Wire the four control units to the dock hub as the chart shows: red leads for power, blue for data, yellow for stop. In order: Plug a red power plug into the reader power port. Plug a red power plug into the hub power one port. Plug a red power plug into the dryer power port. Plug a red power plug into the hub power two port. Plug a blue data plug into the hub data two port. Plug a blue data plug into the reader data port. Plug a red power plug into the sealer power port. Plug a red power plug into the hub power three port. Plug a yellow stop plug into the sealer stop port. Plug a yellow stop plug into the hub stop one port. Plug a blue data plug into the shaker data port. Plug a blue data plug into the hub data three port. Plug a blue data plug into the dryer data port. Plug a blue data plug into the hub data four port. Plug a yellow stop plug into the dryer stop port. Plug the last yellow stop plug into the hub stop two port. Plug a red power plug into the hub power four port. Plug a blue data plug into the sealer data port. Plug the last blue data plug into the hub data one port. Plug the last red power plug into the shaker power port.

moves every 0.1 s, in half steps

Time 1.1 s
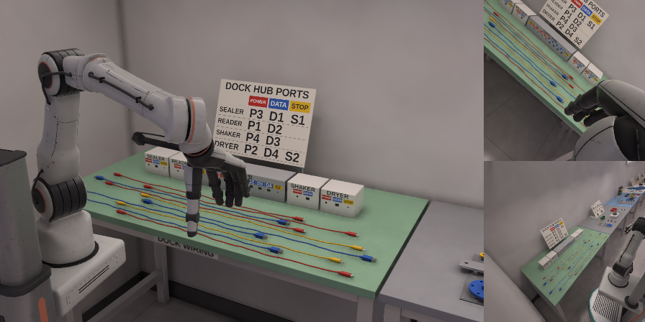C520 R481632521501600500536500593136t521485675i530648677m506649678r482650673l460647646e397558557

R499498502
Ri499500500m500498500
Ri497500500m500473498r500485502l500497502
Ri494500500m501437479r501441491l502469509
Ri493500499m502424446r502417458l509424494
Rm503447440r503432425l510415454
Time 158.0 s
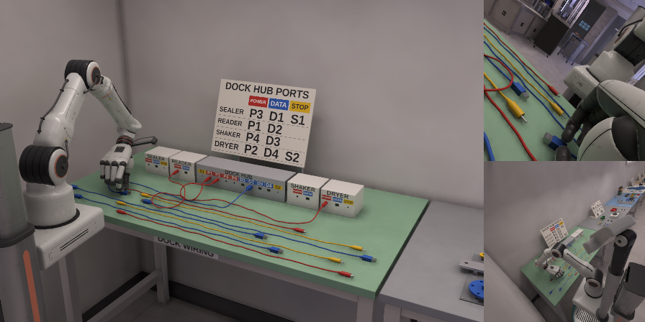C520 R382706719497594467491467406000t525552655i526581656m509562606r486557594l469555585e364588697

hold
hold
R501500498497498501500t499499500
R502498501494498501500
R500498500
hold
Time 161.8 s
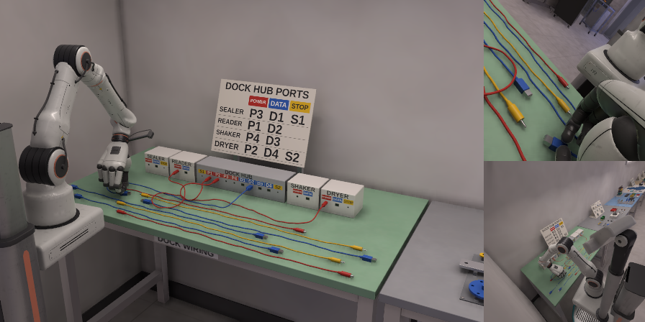C520 R383705717500600493490493401000t525552654i526580656m509562606r486557594l469555585e361573682

Ri498507506
hold
hold
hold
Rt501501500i498506505
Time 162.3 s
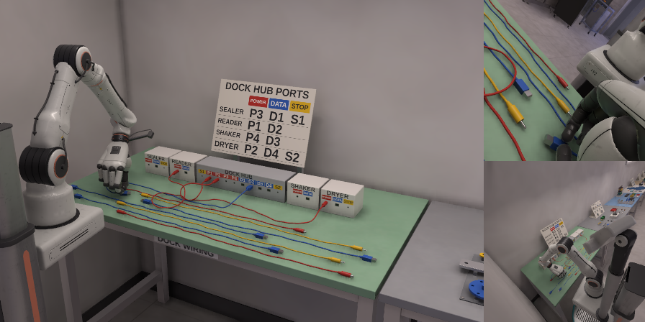C520 R383705717500600493490493401000t524555654i525583657m509562606r486557594l469555585e362573682

hold
R500510500497498501500t500499501i499501503
R500504500492500502500i500497500
R501502503486500503500t500498501i500495498
R501502503482500502500i501494498
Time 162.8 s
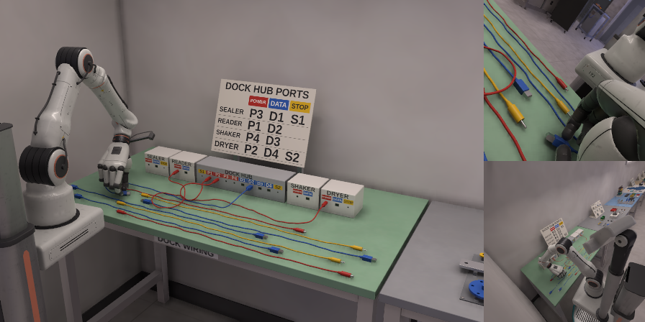C520 R383705717498599487490487401000t525553654i524587661m509562606r486557594l469555585e362576685

R499500504477500502500i501494497
R501500503474500502500i501495497
R501500503479500503500
R502500501486500500500i501496497
R501500498491500499500t500501500
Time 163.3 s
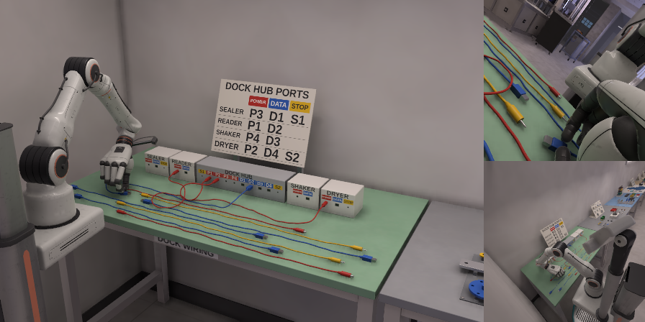C520 R383705717497595468491468406000t525551655i525582658m509562606r486557594l469555585e364585695

hold
Ri500496498
Ri500496497
Rt499503499
hold
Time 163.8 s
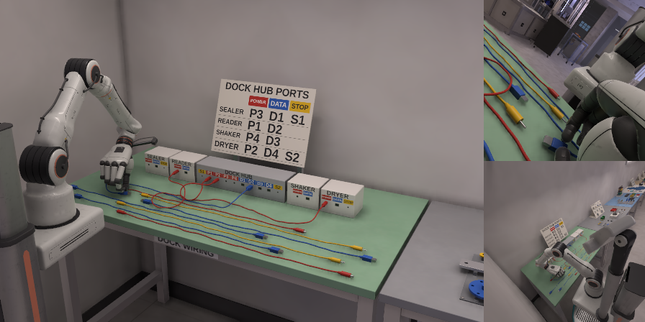C520 R383705717497594467491467406000t524551655i526582657m509562606r486557594l469555585e364586695

hold
Rt500504499
Ri501495498
hold
R499502497503500499500t500505498
R501504496506500499500
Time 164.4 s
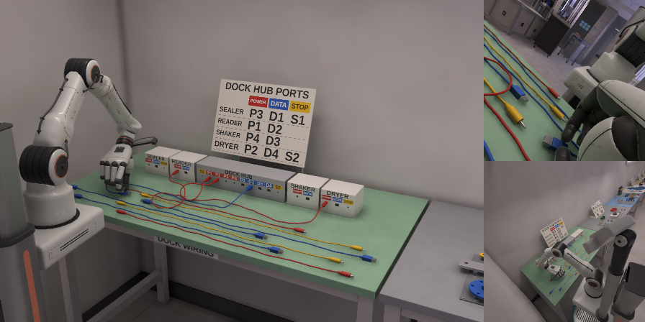C520 R383705717497595468491468406000t524551655i526582657m509562606r486557594l469555585e364586695

R500504493510500499500
R500504493514500500500i500494497
R500504493517500500500
R500504493520500499500i501493497
R500502493517500500500t501503498i501495497m500500499r500500499l501500499
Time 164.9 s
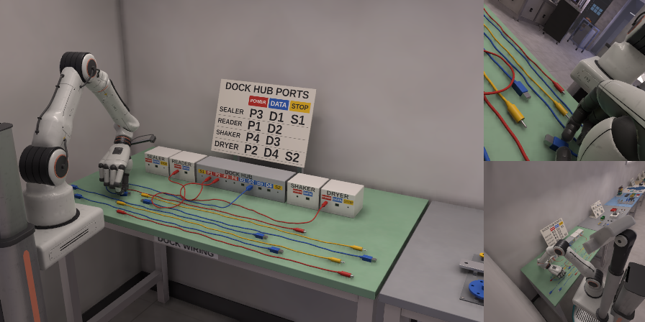C520 R383706716498598479490479403000t524551655i525583657m509562606r486557594l469555585e363579689

R500502493513500499500t501506498i501493497m500500495r500500496l501500496
Rt502509496i502491496
Rt502512495i502489495m500500495r500500496l501501496
Rt502513494m500500496r500500496l501501496
Rm500500496r500500496
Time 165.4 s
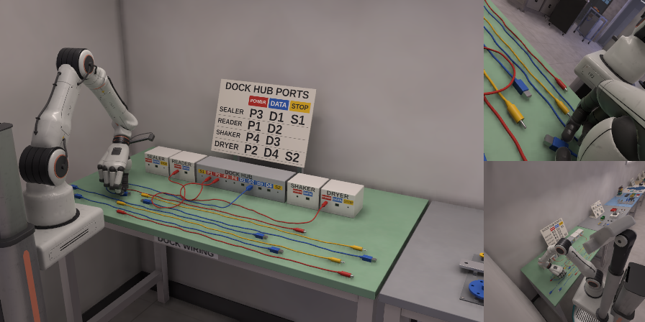C520 R383706716499599486490486401000t524551655i526582657m509562599r486557588l470556579e362576686

Rt501509496i501492496r500500498
R501502498503498499500t500503499i500498499m500500501r500500501l500500501
R501502496507496500500t500499500i501500500m500500503r500500503l500500502
R501504496510496499500i501500500
R501504496512494501500i500500501
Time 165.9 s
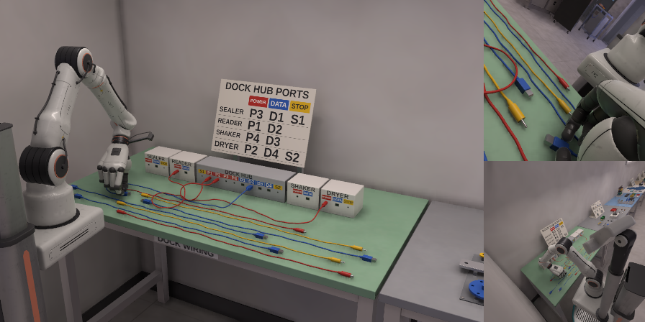C520 R383706716499599490492490401001t524550654i526583656m509562599r486557588l470556580e362574683

R502502494512494501500i499500500
R503500495513494499500t500501500
R502502497510496499500
R501500496507496500500i500499500
Rt501502500
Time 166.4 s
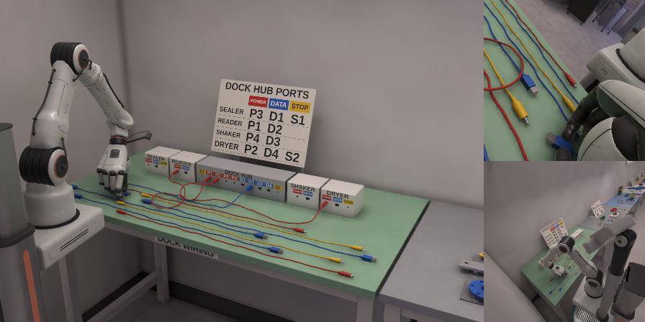C520 R383707716500600500497500400003t523549655i525583657m509562600r486557589l470556580e360570678

hold
Ri501498499
hold
Rt501506497i501494497m499499505r499500504l500499504
Rt502515493i502486493m499499502r499501501l500500501
